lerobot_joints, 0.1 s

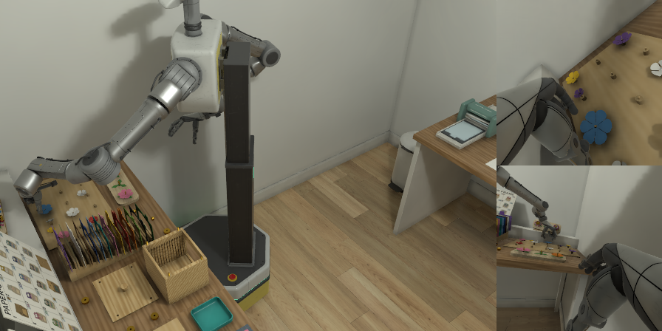R joints -55 37 -25 134 106 -6 -76, 162 -140 58, 32 54 -78, 87 16 47, 104, tips 9 -10 133, 25 112 135, 6 113 135, -11 113 131. L joints 41 52 -57 75 90 -40 -39, 679 340 41, 1 1 -100, -60 80 0, 29, tips 15 -19 122, 16 -82 124, 7 -47 81, -11 -43 71. Torso joints 868. Base. Camera -226 1709 1349, 3 -79 -62, -100 -4 0
{"right_j1.pos": -55.0, "right_j2.pos": 36.8, "right_j3.pos": -25.3, "right_j4.pos": 134.0, "right_j5.pos": 105.8, "right_j6.pos": -5.6, "right_j7.pos": -76.4, "right_grip.pos": 100, "right_thumb_x.pos": 8.8, "right_thumb_y.pos": -10.0, "right_thumb_z.pos": 133.1, "right_index_x.pos": 24.9, "right_index_y.pos": 112.3, "right_index_z.pos": 134.9, "right_middle_x.pos": 6.5, "right_middle_y.pos": 112.7, "right_middle_z.pos": 135.3, "right_ring_x.pos": -11.4, "right_ring_y.pos": 113.2, "right_ring_z.pos": 131.3, "left_j1.pos": 40.9, "left_j2.pos": 51.8, "left_j3.pos": -56.7, "left_j4.pos": 74.7, "left_j5.pos": 90.4, "left_j6.pos": -39.7, "left_j7.pos": -39.2, "left_grip.pos": 28, "left_thumb_x.pos": 14.5, "left_thumb_y.pos": -19.2, "left_thumb_z.pos": 122.3, "left_index_x.pos": 16.4, "left_index_y.pos": -82.5, "left_index_z.pos": 123.7, "left_middle_x.pos": 6.8, "left_middle_y.pos": -46.9, "left_middle_z.pos": 80.5, "left_ring_x.pos": -10.7, "left_ring_y.pos": -43.4, "left_ring_z.pos": 71.2, "t1.pos": 867.9, "forward.pos": 0.0, "left.pos": 0.0, "turn_left.pos": 0.0}

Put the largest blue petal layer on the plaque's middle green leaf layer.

{"right_j1.pos": -54.9, "right_j2.pos": 36.9, "right_j3.pos": -25.4, "right_j4.pos": 134.0, "right_j5.pos": 105.8, "right_j6.pos": -5.5, "right_j7.pos": -76.4, "right_grip.pos": 100, "right_thumb_x.pos": 8.8, "right_thumb_y.pos": -9.9, "right_thumb_z.pos": 133.1, "right_index_x.pos": 24.9, "right_index_y.pos": 112.2, "right_index_z.pos": 134.9, "right_middle_x.pos": 6.5, "right_middle_y.pos": 112.7, "right_middle_z.pos": 135.4, "right_ring_x.pos": -11.4, "right_ring_y.pos": 113.1, "right_ring_z.pos": 131.4, "left_j1.pos": 40.8, "left_j2.pos": 51.2, "left_j3.pos": -56.6, "left_j4.pos": 73.6, "left_j5.pos": 90.7, "left_j6.pos": -39.6, "left_j7.pos": -40.1, "left_grip.pos": 28, "left_thumb_x.pos": 14.6, "left_thumb_y.pos": -18.8, "left_thumb_z.pos": 122.3, "left_index_x.pos": 16.2, "left_index_y.pos": -82.4, "left_index_z.pos": 123.6, "left_middle_x.pos": 6.8, "left_middle_y.pos": -47.0, "left_middle_z.pos": 80.1, "left_ring_x.pos": -10.7, "left_ring_y.pos": -43.4, "left_ring_z.pos": 71.1, "t1.pos": 867.8, "forward.pos": 0.0, "left.pos": 0.0, "turn_left.pos": 0.0}
